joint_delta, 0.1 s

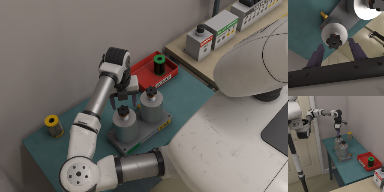R joints -67 97 74 129 75 98 153, 600 10 236, 0 0 -100, -60 -80 0, 62. Torso joints 669. Base. Camera 63 400 1091, 46 -42 -78, -71 -70 -4

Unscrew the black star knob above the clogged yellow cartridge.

R566527488493470494430500 B500500500
